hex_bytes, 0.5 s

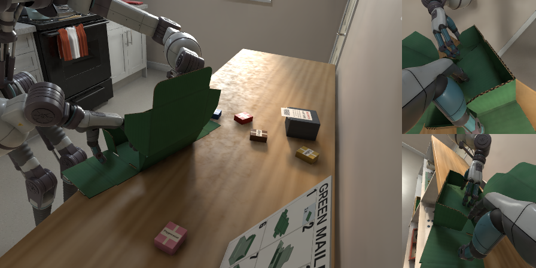R -219 516 715, 23 97 5, 81 -22 54, 78, tips 21 9 153, 30 107 155, 5 109 155. L -63 544 878, 16 98 -14, 55 3 84, 116, tips 23 11 151, 30 -121 156, 6 -130 155. Base. Camera 1416, 4 52 85, 100 -7 0

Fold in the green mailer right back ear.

80087877E98F6B24E55278008008008008008008087E28068008008008008008002648117FC8017FF812808800800800800800800
